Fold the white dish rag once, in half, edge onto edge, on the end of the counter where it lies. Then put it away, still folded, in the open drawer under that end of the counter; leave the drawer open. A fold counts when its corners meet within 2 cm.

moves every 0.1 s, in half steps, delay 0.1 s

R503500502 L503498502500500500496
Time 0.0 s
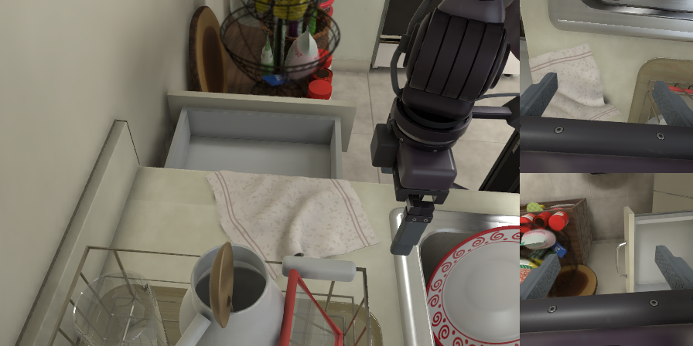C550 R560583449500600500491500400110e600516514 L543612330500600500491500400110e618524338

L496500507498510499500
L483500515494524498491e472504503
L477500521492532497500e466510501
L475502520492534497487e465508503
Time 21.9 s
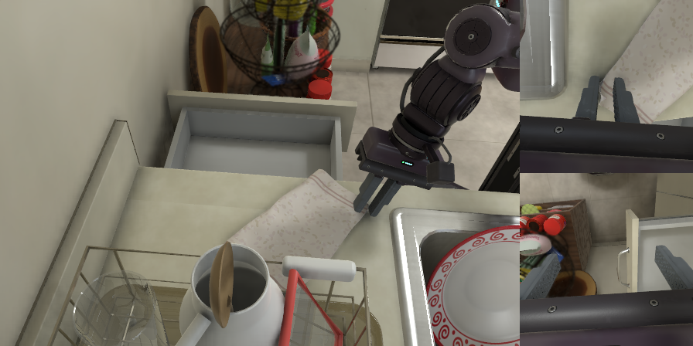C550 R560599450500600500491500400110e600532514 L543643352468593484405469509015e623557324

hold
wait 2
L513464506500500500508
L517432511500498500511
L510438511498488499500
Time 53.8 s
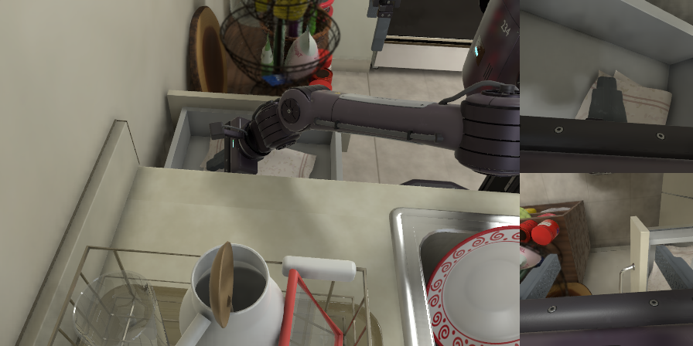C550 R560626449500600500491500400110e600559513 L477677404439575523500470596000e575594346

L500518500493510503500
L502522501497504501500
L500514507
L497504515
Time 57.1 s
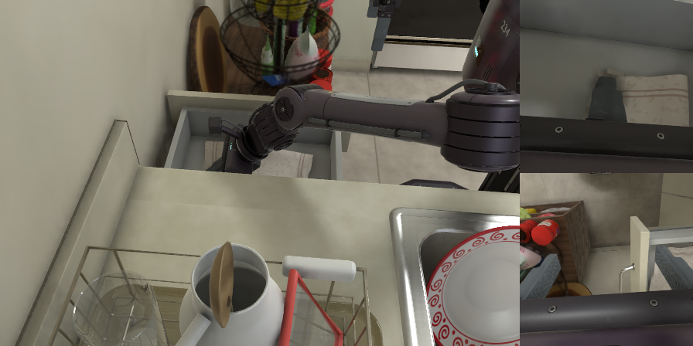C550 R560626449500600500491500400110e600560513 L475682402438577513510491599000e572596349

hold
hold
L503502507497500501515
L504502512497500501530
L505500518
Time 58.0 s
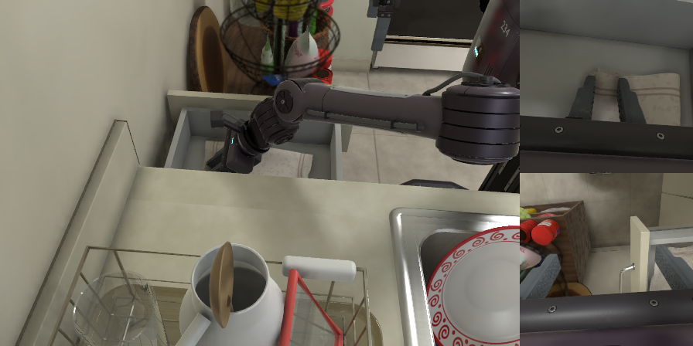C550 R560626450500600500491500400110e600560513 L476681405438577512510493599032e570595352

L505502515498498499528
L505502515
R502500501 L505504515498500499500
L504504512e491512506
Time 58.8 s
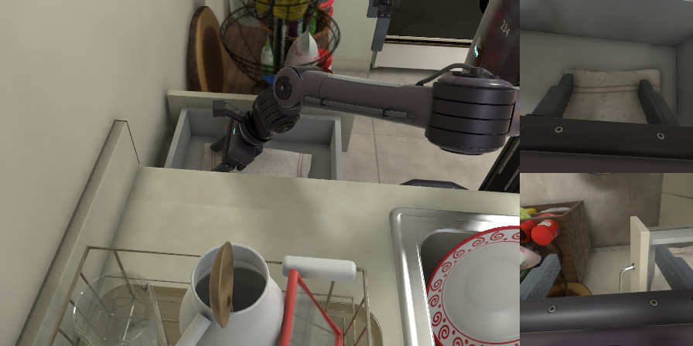C550 R559626449501600500491500400110e600560513 L476680410438578509509496599074e569595355

L527450496
L536452492
L539456492
L527472496
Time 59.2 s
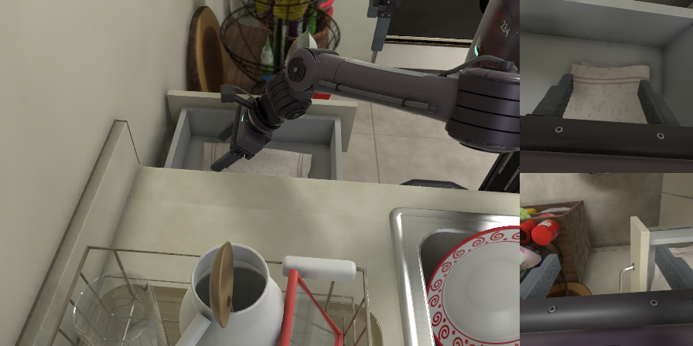C550 R560626450501600500491500400110e600559513 L482670409438578510509495599074e574589351

hold
hold
hold
hold
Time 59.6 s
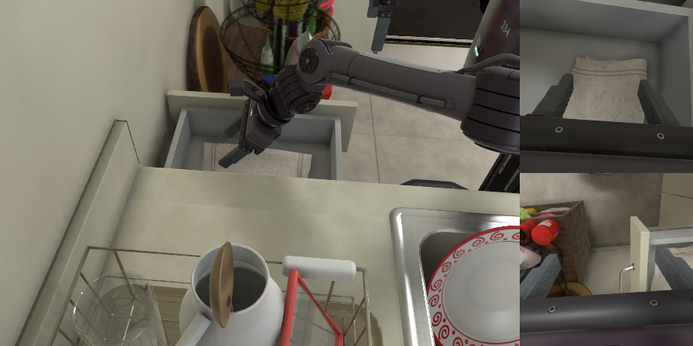C550 R560626450501600500491500400110e600560513 L485667408438578510509495599074e576588349

hold
L528462497498500496500
L553428492495500490500e531472485
L564410489496502488500
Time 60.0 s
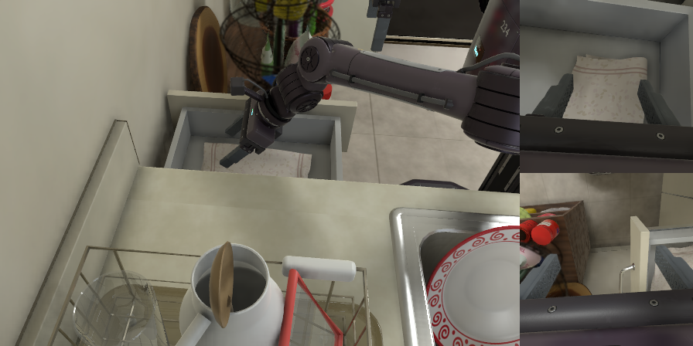C550 R559626449501600500491500400110e600560513 L487664407439579509509495599074e578586348

L566416490495502485503
L569420485494500484500
L574426481493500481506
L579432478495500478500
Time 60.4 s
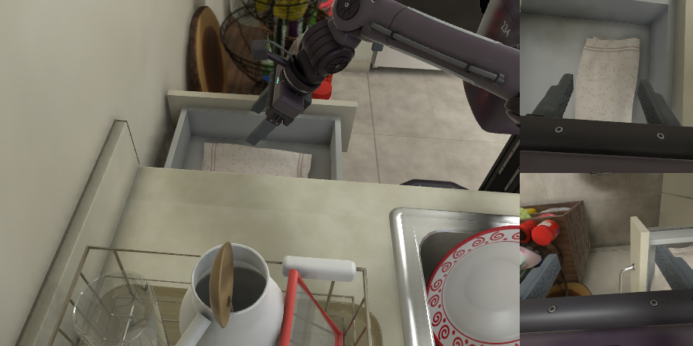C550 R560626449501600500491500400110e600560513 L501646405447585507510498599074e587579345

L577440476495498478500e530480494
L550462485497498486500
L519486496
hold
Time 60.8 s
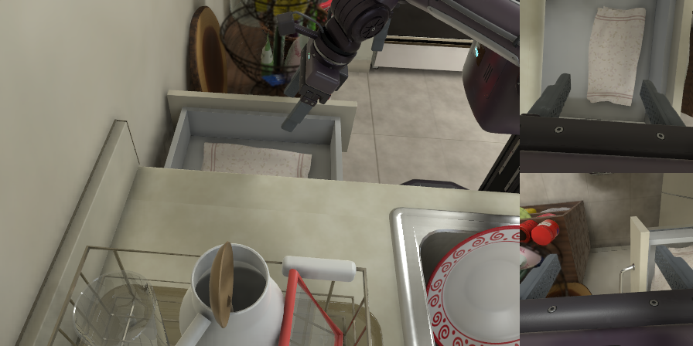C550 R560626449500600500491500400110e600560513 L515634400458591504509499600080e594574343

hold
hold
hold
hold
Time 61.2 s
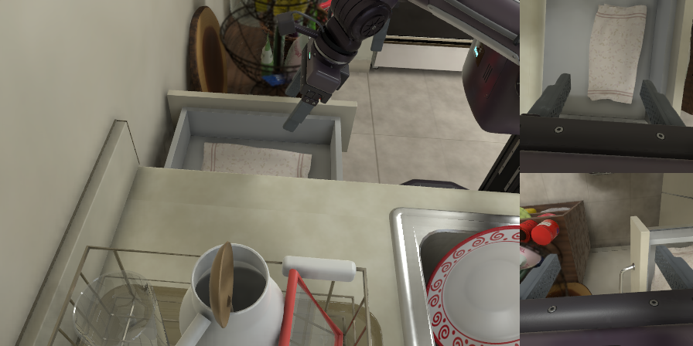C550 R560626449501600500491500400110e600560513 L515634400459591504509500600080e594574343

hold
hold
hold
hold
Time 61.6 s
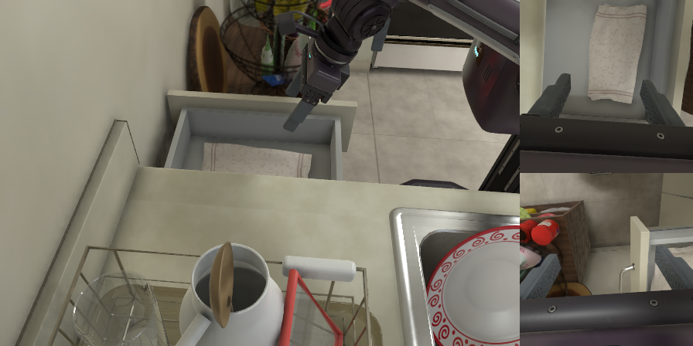C550 R560626449500600500491500400110e600560513 L515634400459591504509500600080e594574343

hold
hold
hold
hold
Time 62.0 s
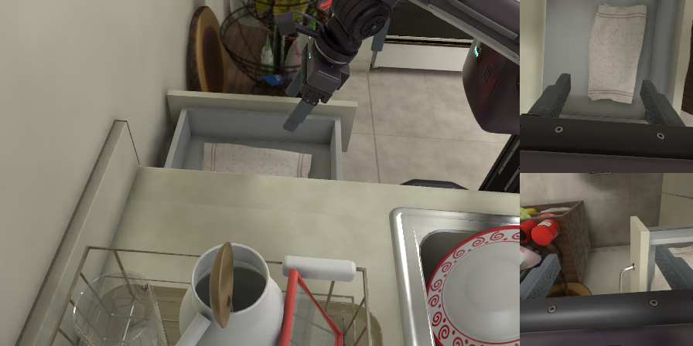C550 R560626449500600500491500400110e600560513 L515634400459591504509500600080e594574343

done
